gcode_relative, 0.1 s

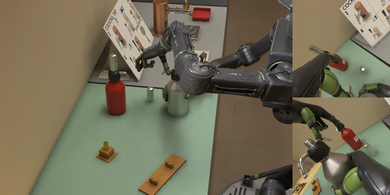R 441 104 89, -12 98 -14, 99 12 0, 66, tips 16 6 124, 21 88 125, 4 88 125, -13 89 122, -28 91 108. L 539 100 192, -1 0 -100, -100 3 1, 96, tips 13 15 122, 24 -106 124, 6 -106 125, -10 -40 66, -21 -39 60. Base. Camera 25 1679 1226, 27 -77 -57, -95 -31 -2

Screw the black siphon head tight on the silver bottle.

T1 G91 G1 X0.0 Y0.0 Z0.0 A0.0 B0.0 C0.0 S51.5
T1 M100 (thumb) -1.6 0.2 0.9
T1 M100 (little) 0.0 1.5 0.0
T2 G91 G1 X-7.0 Y-11.1 Z0.4 A0.1 B0.2 C2.5 S96.0
